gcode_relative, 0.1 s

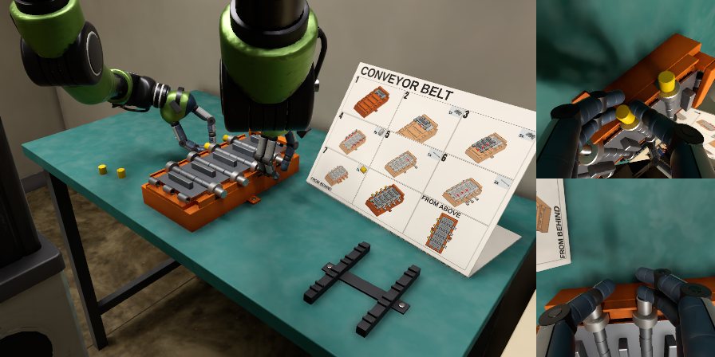R 510 142 909, 0 0 -100, -100 1 0, 24, tips 0 -21 146, 12 20 146, -12 20 147. L 496 361 904, 25 -57 -78, 73 -42 54, 9, tips 0 13 145, 12 -10 145, -12 -16 147. Base. Camera -155 -415 1379, 65 57 -50, 66 -75 0

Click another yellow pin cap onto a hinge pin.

T1 G91 G1 X0.0 Y0.0 Z0.0 A0.0 B0.0 C0.0 S24.0
T2 G91 G1 X-0.1 Y0.4 Z0.1 A0.0 B0.0 C0.0 S0.0
T2 M100 (index) 0.0 -1.4 0.6
